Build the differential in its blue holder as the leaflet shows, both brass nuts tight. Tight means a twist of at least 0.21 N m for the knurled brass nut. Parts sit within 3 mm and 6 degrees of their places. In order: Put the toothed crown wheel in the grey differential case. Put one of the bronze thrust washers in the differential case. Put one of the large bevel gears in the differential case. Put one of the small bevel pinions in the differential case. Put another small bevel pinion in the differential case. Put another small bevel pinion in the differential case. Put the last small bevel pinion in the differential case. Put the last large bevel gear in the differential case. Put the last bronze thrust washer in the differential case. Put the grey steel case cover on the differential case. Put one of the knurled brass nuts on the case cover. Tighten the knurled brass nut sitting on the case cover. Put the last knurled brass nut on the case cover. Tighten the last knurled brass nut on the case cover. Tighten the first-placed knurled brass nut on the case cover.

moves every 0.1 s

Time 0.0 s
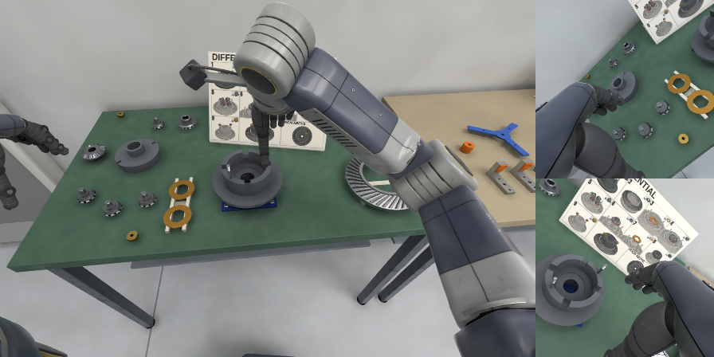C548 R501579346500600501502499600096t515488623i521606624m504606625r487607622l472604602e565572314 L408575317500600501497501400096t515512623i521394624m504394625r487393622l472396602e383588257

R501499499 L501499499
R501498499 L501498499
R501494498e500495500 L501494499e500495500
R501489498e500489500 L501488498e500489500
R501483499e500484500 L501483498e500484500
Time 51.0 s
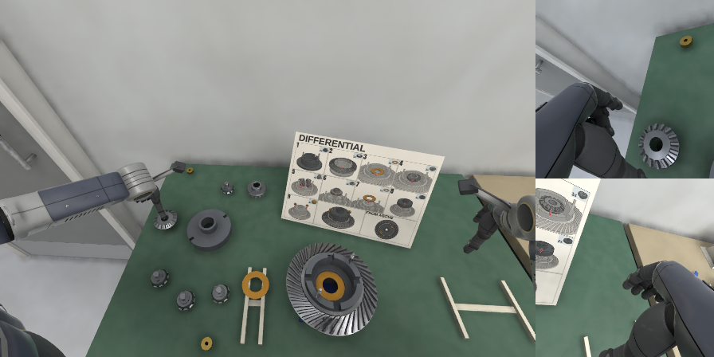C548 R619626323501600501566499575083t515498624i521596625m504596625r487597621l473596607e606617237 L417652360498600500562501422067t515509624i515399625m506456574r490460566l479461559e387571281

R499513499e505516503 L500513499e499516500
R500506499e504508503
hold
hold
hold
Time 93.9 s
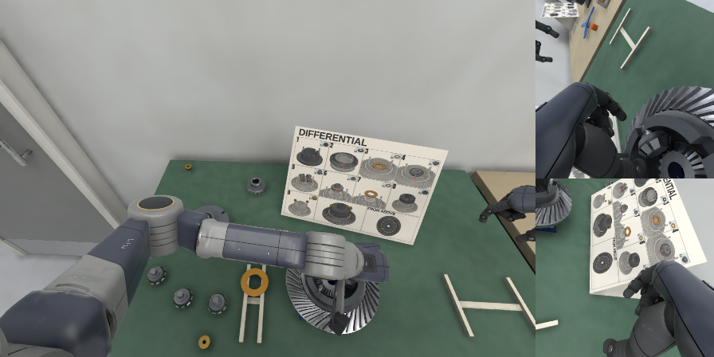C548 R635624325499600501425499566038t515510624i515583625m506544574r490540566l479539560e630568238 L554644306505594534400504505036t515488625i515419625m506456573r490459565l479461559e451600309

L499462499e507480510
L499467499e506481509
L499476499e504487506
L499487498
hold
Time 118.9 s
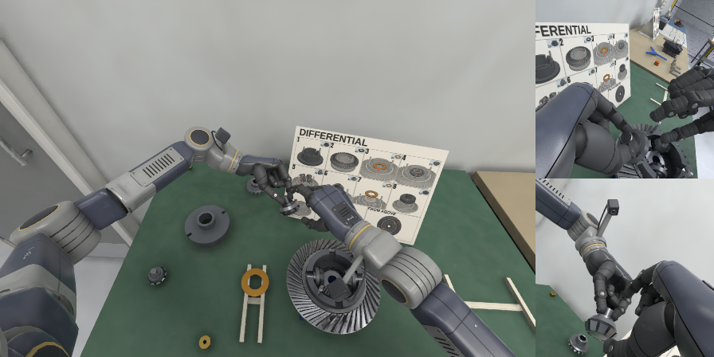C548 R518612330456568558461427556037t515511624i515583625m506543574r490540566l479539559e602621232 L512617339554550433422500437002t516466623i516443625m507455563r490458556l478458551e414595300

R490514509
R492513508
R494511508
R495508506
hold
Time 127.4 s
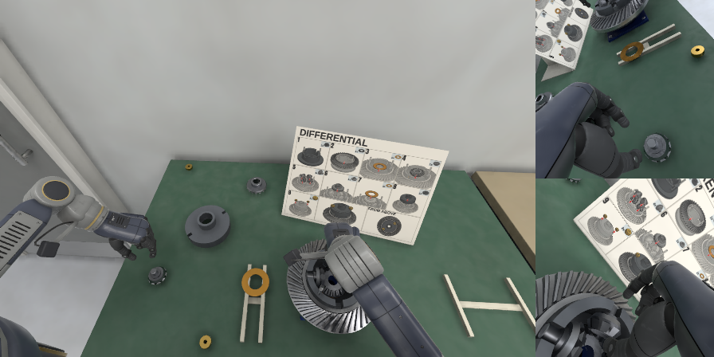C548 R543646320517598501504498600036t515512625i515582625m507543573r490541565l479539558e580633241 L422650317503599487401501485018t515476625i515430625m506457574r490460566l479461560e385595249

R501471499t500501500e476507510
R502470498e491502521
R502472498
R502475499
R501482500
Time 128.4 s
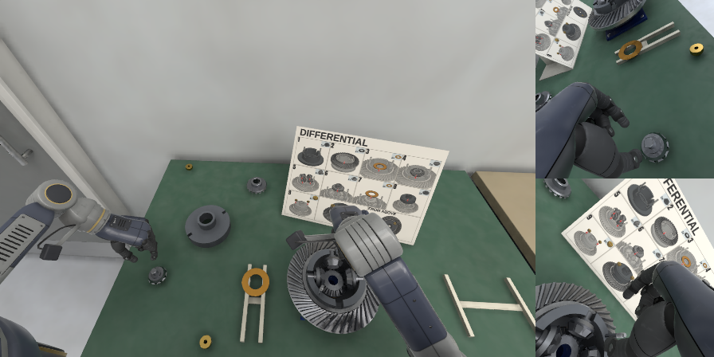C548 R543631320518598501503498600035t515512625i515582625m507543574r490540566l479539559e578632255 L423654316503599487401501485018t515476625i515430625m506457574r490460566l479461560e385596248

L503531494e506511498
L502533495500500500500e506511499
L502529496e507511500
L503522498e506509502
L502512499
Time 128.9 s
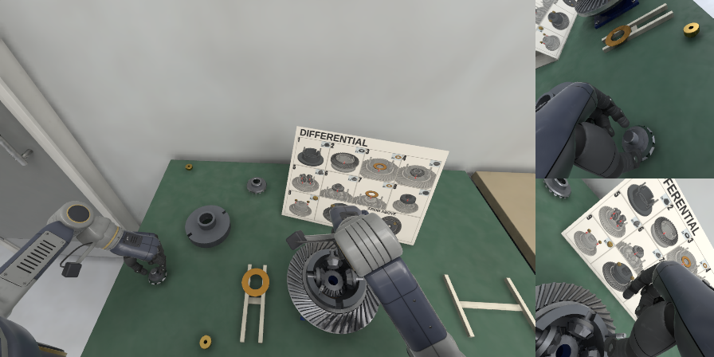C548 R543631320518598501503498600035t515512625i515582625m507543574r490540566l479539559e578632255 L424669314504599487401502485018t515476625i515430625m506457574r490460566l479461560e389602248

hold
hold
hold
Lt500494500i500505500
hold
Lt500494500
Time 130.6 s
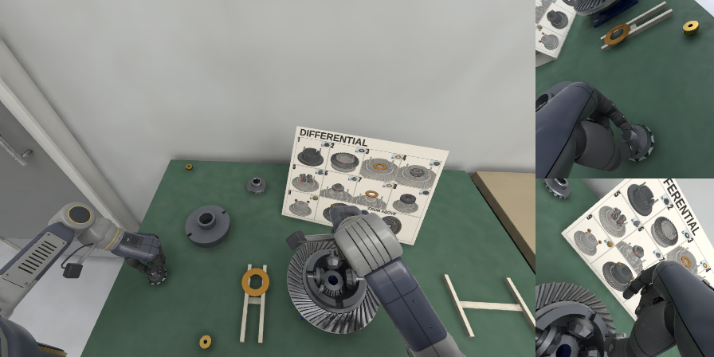C548 R543631320518598501503498600035t515512625i515582625m507543574r490540566l479539559e578632255 L423669314503599487401501485001t515464624i516440626m506456570r491460561l480461556e389603248

Lm500500497r499500497
Lm500500497r499500497l500500498
hold
Lm500500497r500499497l500500498
R501498499t500498500i500502500 L501498499
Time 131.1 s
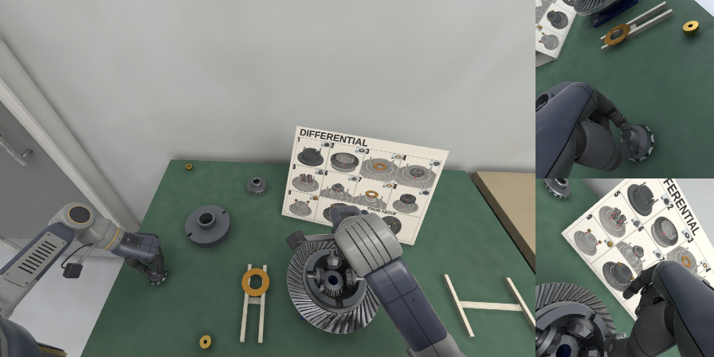C548 R543631320518598501503498600035t515512625i515582625m507543574r490540566l479539559e578632255 L424669314503599487401501485001t515464624i516440626m506456566r490459558l479460553e389603248

R500487500 L501490499m500500497l500499499
R496475500501498502500 L501479499
R485470498505490505500 L502465499m500499498r500499499l500499499
R473471496509483508500 L505455500499498499500e490483501
R464474494512479510500 L511455501495494496500e491484505
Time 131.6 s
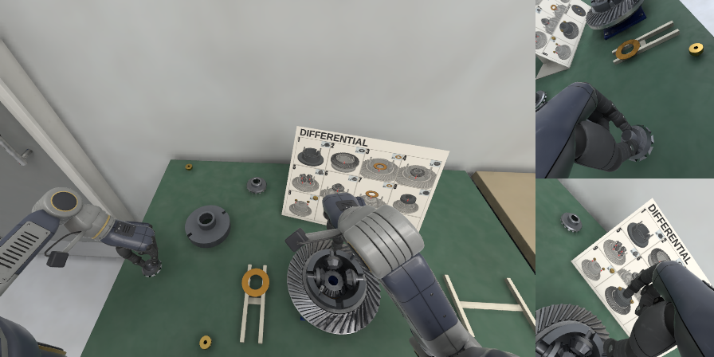C548 R534618320508599513486488598037t515511625i515583625m507543574r490540566l479539559e580628265 L425653314505599486402502483002t515464624i515440626m506455563r490458556l478459551e386598246

R460479494513477511500 L516460503491491494500r499498499l500499499
R458481495513476512500 L520466505489488493500
R458481496514475513500e496506479 L522472506488486492500
R458481497514475513500e497506479 L524474507487485491500
R458482497513476513500 L525473507486484490500
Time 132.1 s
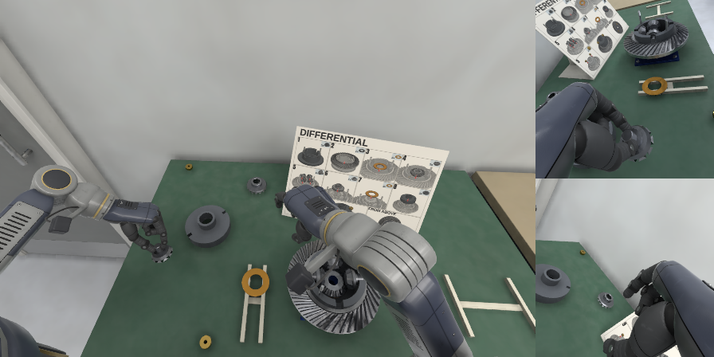C548 R509607318476591533451459577037t515511625i515583625m507543574r490540566l479539559e578631258 L437636317525591468410510458002t515464624i515440626m506455563r489457555l478458550e385595251

R458483498513476512500 L525473506486483490500
R458483499514476512500 L525473505486483490500e501501503
R459484499514476513500 L525473505486484490500e500500502
R463485499512478512500 L526473505486484490500e500501500
R471488499510483510500 L527473505486483490500e501502499
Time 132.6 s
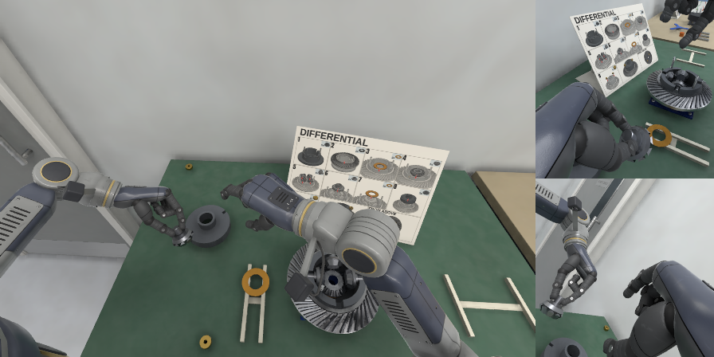C548 R486597317443575534436434540037t515511625i515583625m507543574r490540566l479539559e579631259 L452621321553574458430510430002t515464624i515440626m506455563r489457555l478458550e385596253

R478491498507487507500 L527473505486483490500e501502498
R488496498504493504500 L526473504486484490500e501502497
L524474503486484490500e500501496
R501499498 L520478502488487492500
L516482500492490494500
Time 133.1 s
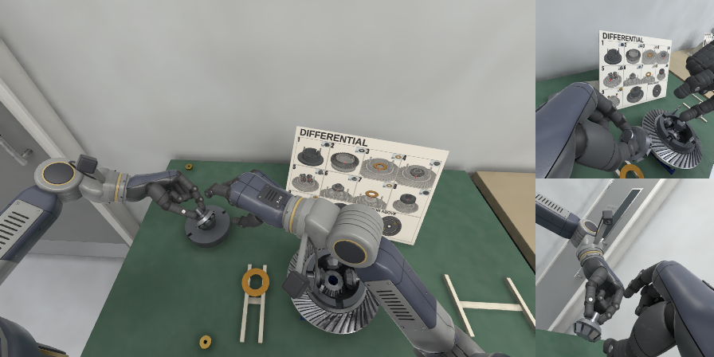C548 R481596316437570533437429531037t515511625i515583625m507543574r490540566l479539559e581629262 L465608324575553460453501412002t515464624i515440626m506455563r489457555l478458550e385596251

L510489500496494496500
hold
hold
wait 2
L501499498
R498503500
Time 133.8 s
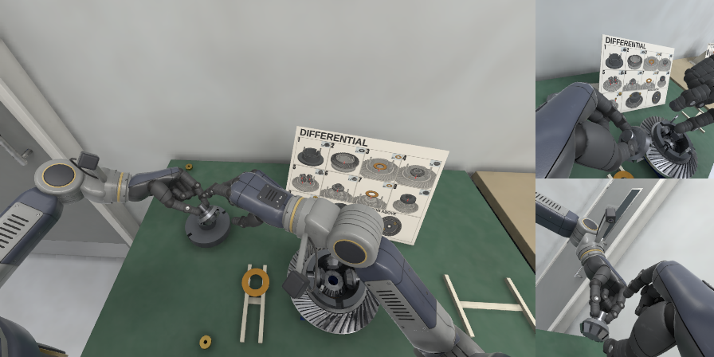C548 R481596316437570533437429531037t515511625i515583625m507543574r490540566l479539559e581629262 L466606324578550462456500410002t515464624i515440626m506455563r489457555l478458550e386597250

R492509503500501501500
R488513505
R487515505499502501500 Lt506469486
R488515505
R489514505
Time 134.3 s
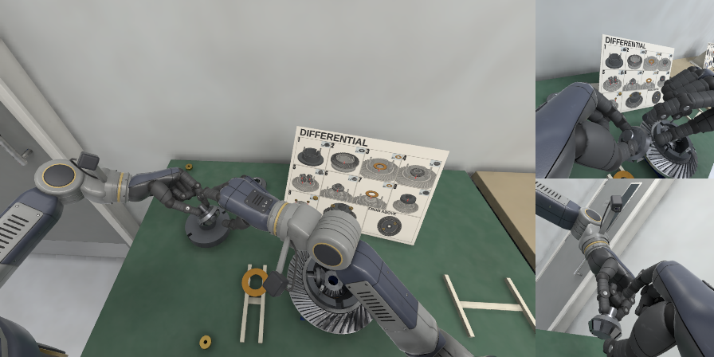C548 R475603319437570533438429533037t515511625i515583625m507543574r490540566l479539559e577631260 L466606324578550462456500410002t515464624i515440626m506455563r489457555l478458550e386597250

R491513505
R491512504
R493508502
R497503500
hold
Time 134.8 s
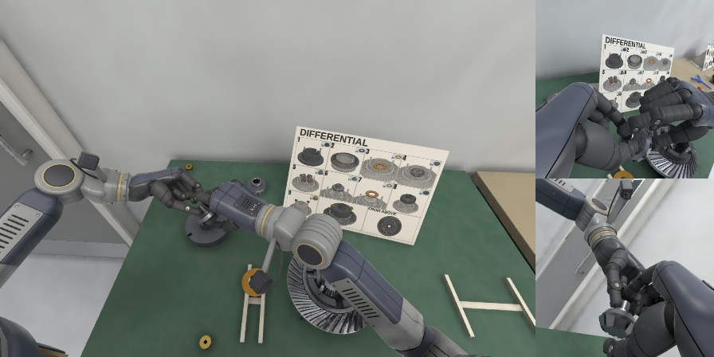C548 R470608321437570533438429533037t515511625i515583625m507543574r490540566l479539559e575631261 L466606324578550462456500410002t515464624i515440626m506455563r489457555l478458550e386597250

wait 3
R501499499
hold
hold
R502499499
hold
hold
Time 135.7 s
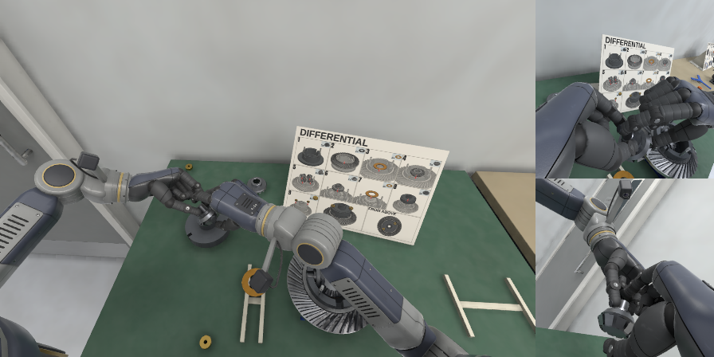C548 R471608322437570533439428533037t515511625i515583625m507543574r490540566l479539559e575631261 L466606324578550462456500410002t515464624i515440626m506455563r489457555l478458550e386597250

Rt500508500i500491500
Rt500512500i500488500
Ri500488500
Rt500503500i500497500
R500499499501500500500t501511497i501488497m500500498r500500498l500501499
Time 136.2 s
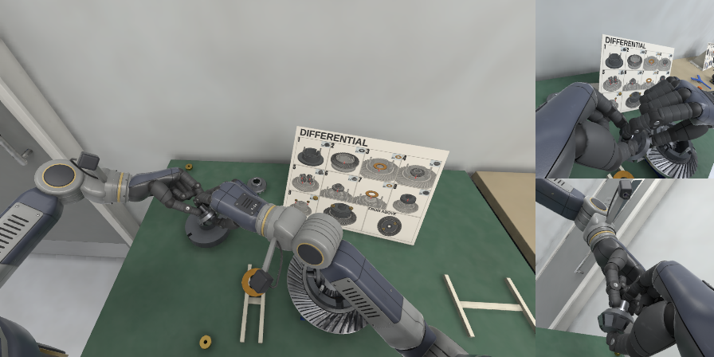C548 R471608322437570533439428533024t515519625i515574625m507543574r490540566l479539559e575631261 L466606324578550462456500410002t515464624i515440626m506455563r489457555l478458550e386597250

Rt502523493i503476493m500500497r500500497l501500497
R501499498t503531490i504470490m500500497l501501497
Ri504472491m500500497r500500497
Rt503532490i505469490m500500497r500500497l501501497 Lt505476490i505525489
Rm500500497 L501500499t501492497i501509497
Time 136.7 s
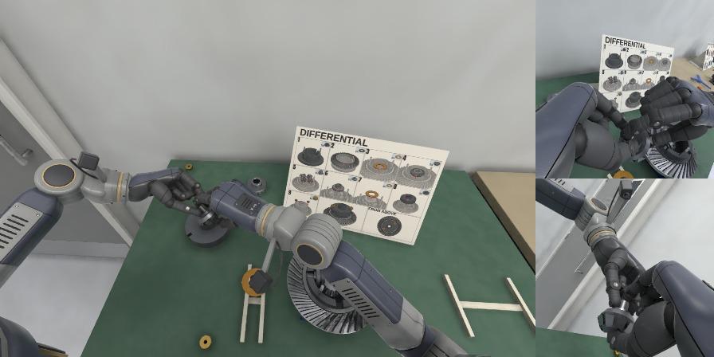C548 R471608322437570534439428533021t515521624i518572625m507543569r490540561l479540555e575631261 L466606324578550462456500410002t516465625i516440625m506455563r489457555l478458550e386597250

Rm500500497r500500497l500500498 Lt500501500i500499500
Rm500500497r500501497l500500498 Lt500501499i500497500
R501498498500499500500 Lt500501499i499495500
R501498498t506533490m500500497r500501497l500501498 Lt500501499i499494500
R503497498500500500500 Lt500510499i499488500m500501505r500502504l501502504
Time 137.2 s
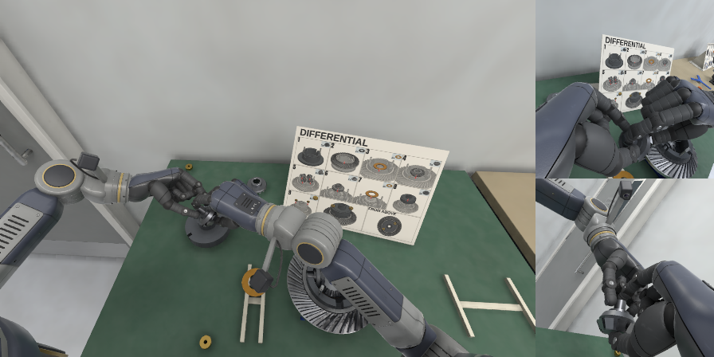C548 R471608322437570533438429533021t513521624i521571626m507544565r490541557l479540552e576631262 L466606324578550462456500410011t515471624i515436625m506455563r489457556l478458551e386597250

R509491493t508532489m500501498r500501498 L501499499t501520499i500482500m500501504r500501504l500501503
R517484490501499500500 Lt501525499i500481500m500501508r500502507l501502506
R526484488503494498500t507533489m500501499r500501499l500501499e524491503 Lt500515500m500500506r500501504l500501503
R531488487505489496500 L500498500t499505500m500500506r500500504l500500502
R530497489506486495500 L493493505500500501500r500500502l500500502
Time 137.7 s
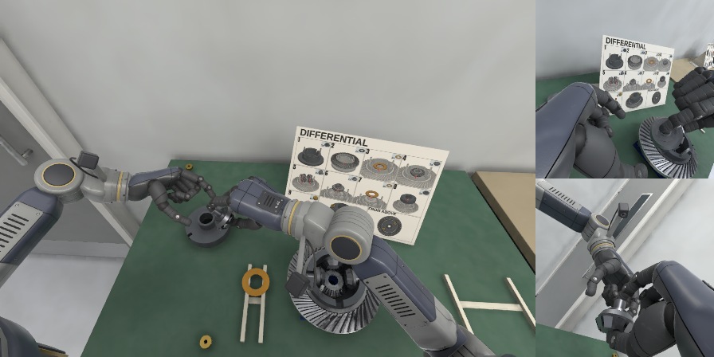C548 R482602317436570530433429522022t516521624i521571626m507545563r490542556l478542551e584628261 L466606324578550462456500410042t515493624i515415625m506456573r490459563l478460556e386597251

R527505492507483494500t506533489i498470488r499501500 L486490512500499502500m500500502r500500502
R528510492508480493500 L490498524502497507500r500500502e495483520
R531512491510477492500t506532489i500470489 L500510535504496513500l501500501e497479531
R532512490511476492500t503530491i505475492 L512520541505494517500r500501501l501500501e501479538
R533510490511475492500t500527492i504477493 L520526542505492518500e504479540
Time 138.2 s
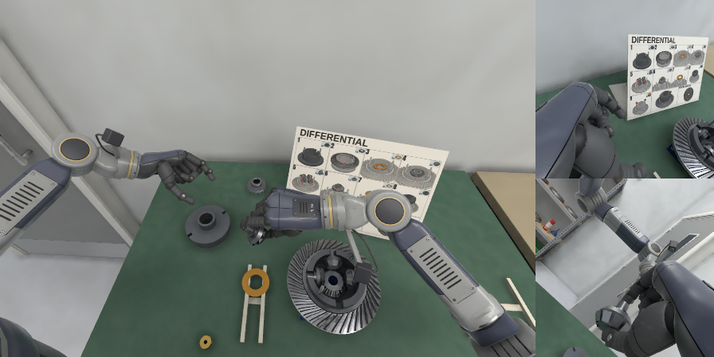C548 R498608311436575518423439481022t522520624i515571625m507545563r489543556l478542551e600618262 L464611342568567470463496407042t515492624i515415625m506456574r490459565l479461559e384588263

R533510489510475491500t498525493i504479494 L523529541505492518500r500501501l500500501e508478543
R533510489511475491500t497524494i503479494 L522530541506492519500e514477546
R532511488511474492500t497524494 L522530542506492519500e520476548
R531512488510474492500t497525493 L522530542506492519500e526475549
R531512489511475491500 L522530540506492519500e533476549
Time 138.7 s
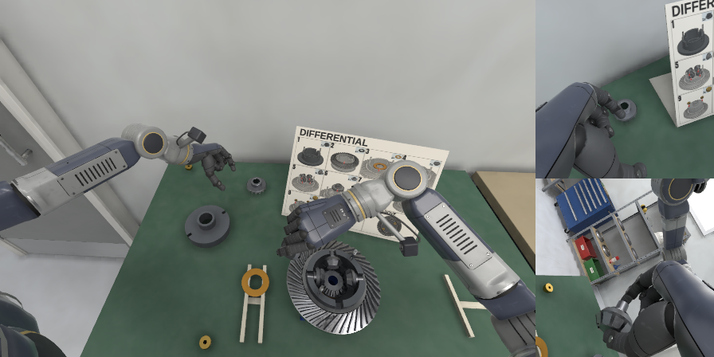C548 R513614306442581506433456440022t519520624i515571625m507545563r489543556l478542551e606610268 L474626363547587483476494403042t515492624i515415625m506456574r490460566l478461559e392575287

R531511490511475491500t499527492i503477493 L522529540506492519500
R531511489511475491500t499530491i503474491 L522530541506493519500
R532512489511475491500t499531491i504473491 L522531542506493518500
R531512489511475491500e511476511 L521530540507492518500e560500535
R530512487511475491500t499529491e518463511 L519528537506493518500e563503529
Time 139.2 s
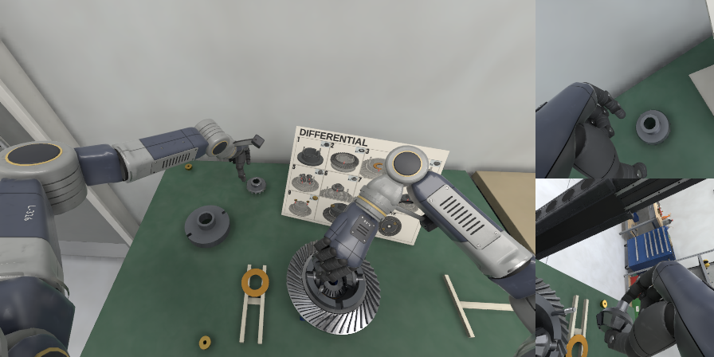C548 R532622300455589500468484407022t518520624i515571625m507545563r489543556l478542551e610601273 L485645389513599497492498400042t515492624i515415625m506456574r490460566l478461559e418571310

R531514486511475490500t499528492i504475492e521454510 L515522531505494514500e557507520
R530518487510477491500e518453508 L511517521504495510500
R521528490507483494500e510470504 L504510510503497506500
R511537493504490496500t500527492e502495500
R504535496e497509499
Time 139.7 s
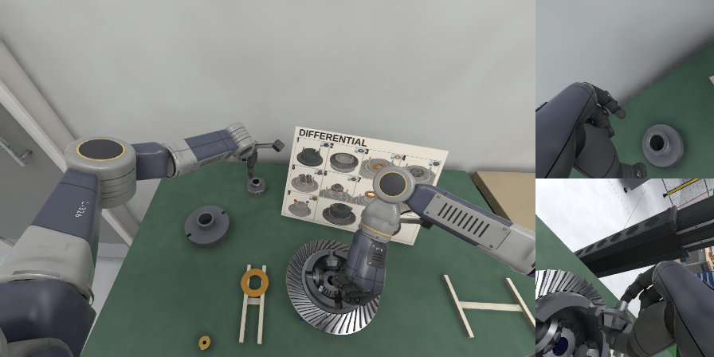C548 R544638295465594500498499400022t516520624i516571625m507545563r489543556l478542551e617585275 L488651398500600501497501400042t515492624i515415625m506456574r490460566l478461559e436573316

R500526498501499499500e496510500
R499514499
L500499499
hold
hold
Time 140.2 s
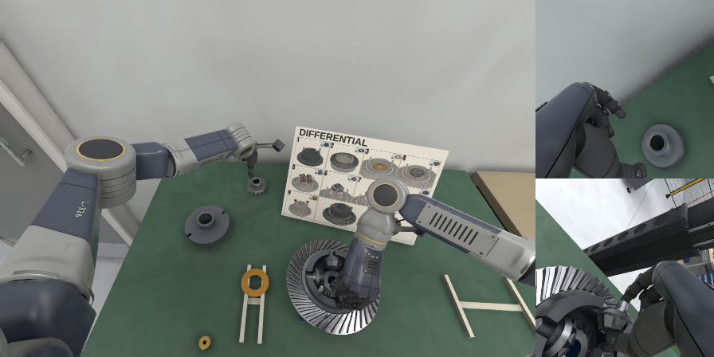C548 R544644295466594500498500400022t515520624i516571625m507545563r489543556l478542551e617588275 L488651398500600502497502400042t515492624i515415625m506456574r490460566l478461559e436573316

R499498499
hold
R498498500 L498500498
R497499500 L497500498
hold
hold
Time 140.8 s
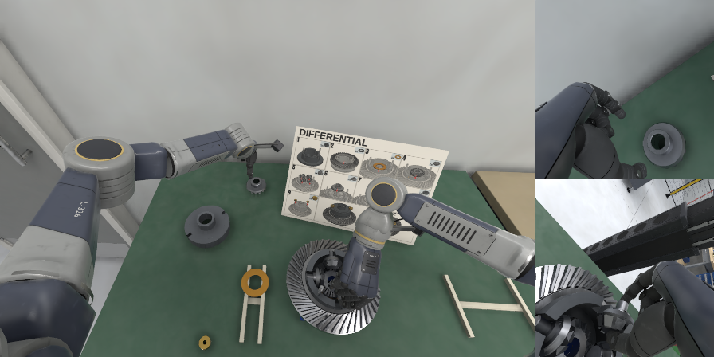C548 R544644295466594500498500400022t515520624i516571625m507545563r489543556l478542551e617588275 L487651398500600502498502400042t515492624i515415625m506456574r490460566l478461559e435573316

hold
R500507497
R500515496499500500500
R500517497
R500516498
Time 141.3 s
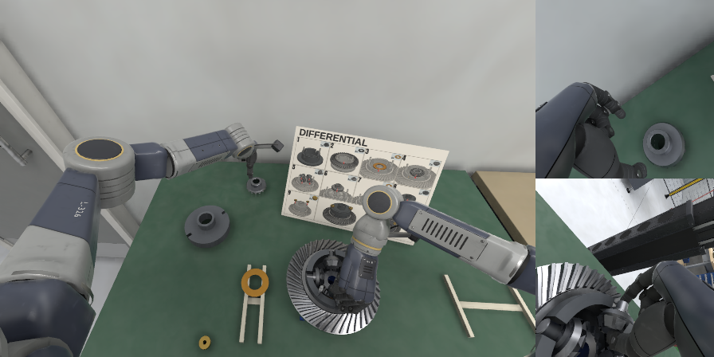C548 R544650294466594499498499400022t515520624i516571625m507545563r489543556l478542551e616591274 L487651398500600502497502400042t515492624i515415625m506456574r490460566l478461559e435573316

R499516498e497505501
R499514499e497503502
R499508499
hold
hold
R499502499t502521495i502482495
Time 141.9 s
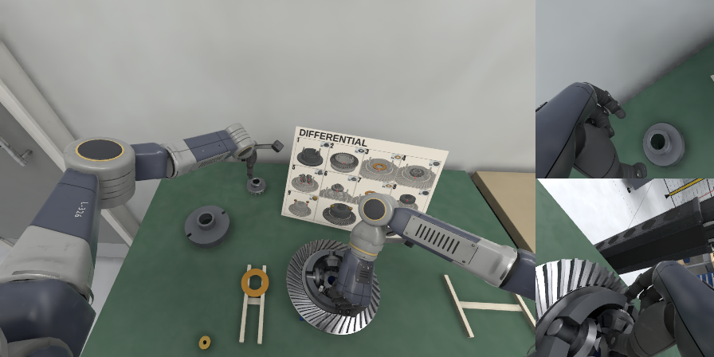C548 R544655294466594499498498400022t515520624i516571625m507545563r489543556l478542551e615593274 L487652398500600502497502400042t515492624i515415625m506456574r490460566l478461559e435573316

Rt500507499i500494499
R499501499t500499500i500501500
Rt499498500i500502500
Rt500498499i501504500
Rt500497500i501505501
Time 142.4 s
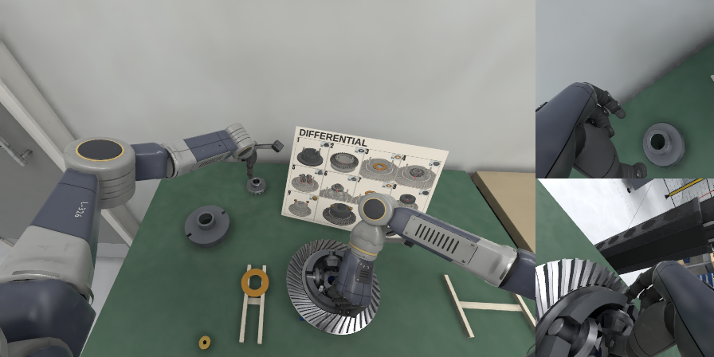C548 R544655294466594499498498400026t515516624i515572624m507545563r489543556l478542551e615593274 L487652398500600502498502400042t515492624i515415625m506456574r490460566l478461559e435573316

Rt500493500i500511501m500499505r500498503l500498504
R500498499t500495500i500513501m500498507r500499503l500499503
R500492498t500498500i499514501m500498508r500498507l501498506
R499485498i500506500m500500506r500500504l501500504
R499478498i500498500m500501504
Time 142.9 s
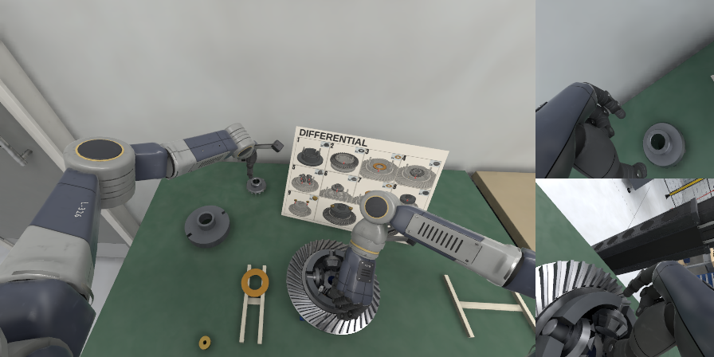C548 R544652294466594499498498400037t515512624i515586626m507543571r490541562l478540556e615592274 L487652398500600502498502400042t515492624i515415625m506456574r490460566l478461559e435573316

R499472499i500496500m500501503r500500502l500500502
R499465499e504484506
R499461499r500500502e504481507
R500466498r500500502l501500501e503484505
R500474498i500499500
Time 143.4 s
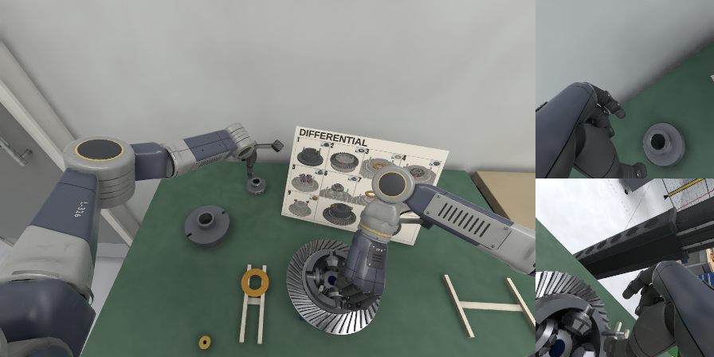C548 R544634294466594500498499400035t515512624i515582626m507544574r490541565l478539558e618584276 L487651398500600502497502400042t515492624i515415625m506456574r490460566l478461559e435573316

R500486498r500499501
R499495499
hold
hold
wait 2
R500500498
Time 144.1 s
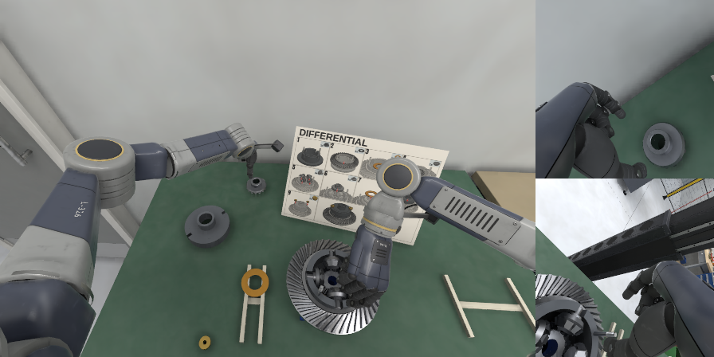C548 R544630294466594499498499400035t515512624i515581626m507544574r490540566l479540559e618582276 L487652398500600502498502400042t515492624i515415625m506456574r490460566l478461559e435573316

hold
R500500499
hold
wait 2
L503511499
L506524500
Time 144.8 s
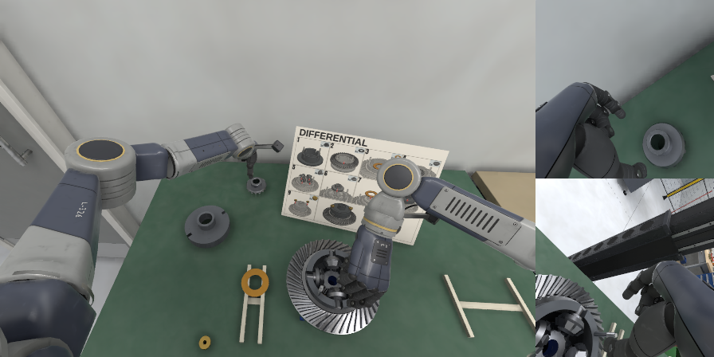C548 R544630294466594499498499400035t515512624i515581626m507544574r490540566l479540559e618583276 L488653398500600502498502400042t515492624i515415625m506456574r490460566l478461559e436575316

L507533500
L506534499
L503530498
L500523498
L499512498
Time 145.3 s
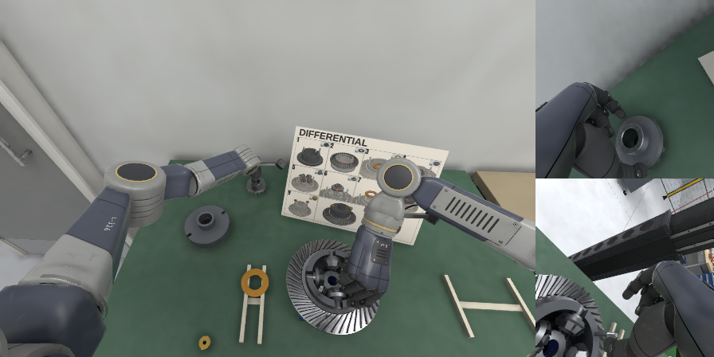C548 R544630294466594499498499400035t515512624i515581626m507544574r490540566l479540559e618582276 L490670398500600501497501400042t515492624i515415625m506456574r490460566l478461559e445586314

L499503498
hold
R499500499
Lt500495500i500505500
Lt500487500i500513500
hold
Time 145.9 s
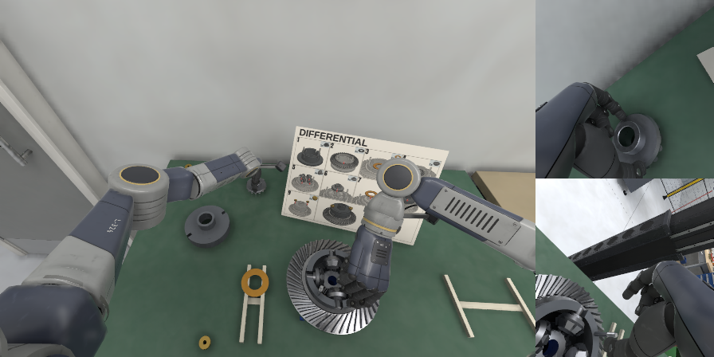C548 R544631294466594499498499400035t515512624i515581626m507544574r490540566l479540559e618583276 L490671398500600502498502400035t515488624i515420625m506456574r490460566l478461559e446586314

Lt500489500i500512500
Lt500492500i500505500
Lt501498500i501506499r500500499
Lt502487497i503518495m500500497r500500497l501500498
Lt503475492i504529490
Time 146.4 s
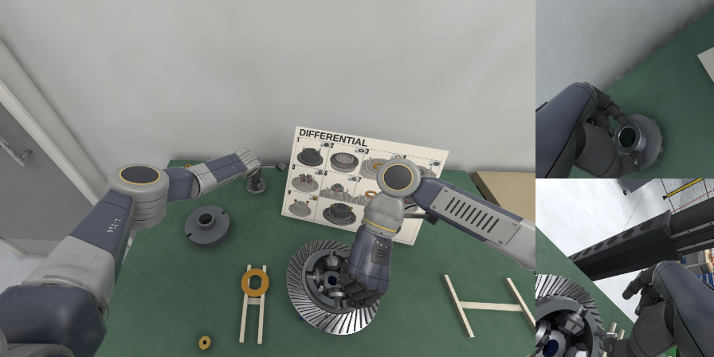C548 R544631294466594499498499400035t515512624i515581626m507544574r490540566l479540559e618583276 L490671398500600502498502400021t515478624i516429625m506456572r490460565l479460558e446586314

R501498499 L499497498t503473492i504530490m500500497r500500497l501500497
R507493499499503499500 L500487498t502470490i504532489m500500497r500500497e497490503
R515488500499508498500 L500473498m500500497l501500498
R528491501498515497500e515492474 L500457497500501500500m500500497r500500497l500500498
R540496501496522496500e518489464 L502448491500503500500m500500497l500500498
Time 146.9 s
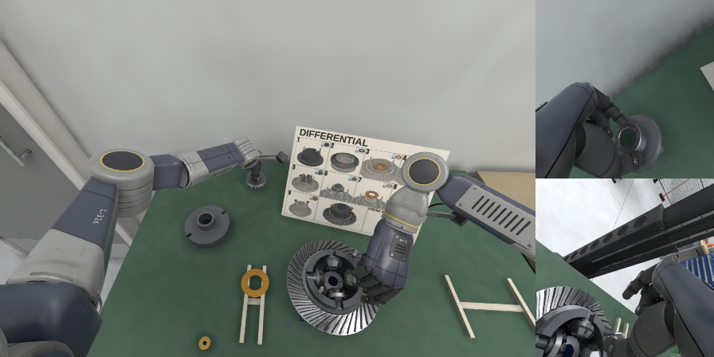C548 R553627295469595502481496402035t515512624i515581626m507544574r490540566l479540559e622580269 L491659397500600501496501400020t515478624i514430625m507456568r490460561l479460555e441579315

R547498501495526495500e519479460 L510452478500508500500
R550497503495527494500e515477463 L518461465500514500500m500500497r500499497l500499498
R551497503495527494500e510484465 L523470456500518500500t502472491i505530490m500500497l500499498
R551498502495527494500e507488466 L525476452500519500500
R551498502495528494500e504491471 L527479451499520500500t502473492i505528491m500499498r500499498l500499498
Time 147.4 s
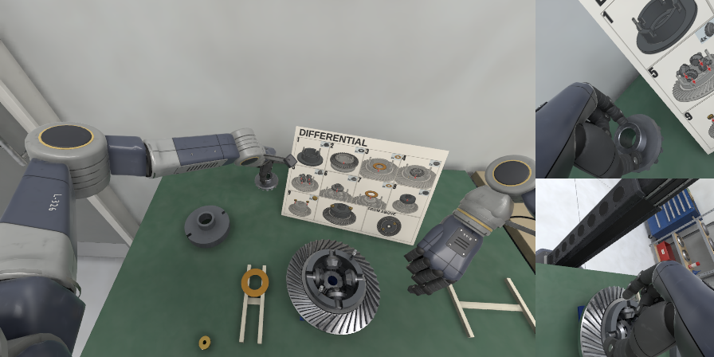C548 R581626297481598506435492425035t515512624i515581626m507544574r490540566l479540559e630571248 L502642377500600502468502405020t515478624i514430625m507456564r490459557l478459552e428566315

R551497503495528493500e502492477 L527479452499520500500t502475492i505527491
R550497502495527493500e501492481 L527479452499520499500t502477493i504525492r500499499l500499499
R549497502495527494500e501489485 L527479451499520499500t502478494i503524493r500498499
R547498503495526494500e500491488 L527479450500520500500t502476493i503525492
R543498503496524494500e500493492 L527480449500520500500
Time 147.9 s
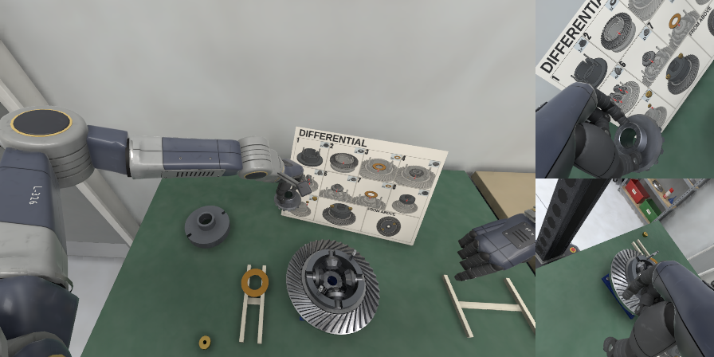C548 R609626300494600502406495467035t515512624i515581626m507544574r490540566l479540559e631568237 L517632351500600502436502424021t514478624i516430626m507455563r490457556l478458551e425560314

R535499503497520495500 L528483449500521500500
R525498502498514497500 L527488449499521500500t503475492i503526491
R513497501499507498500 L527490449499521499500t503473492i503527491e515497504
L526495447499521499500e518497504
Re500499503 L527498447500521500500e524499505
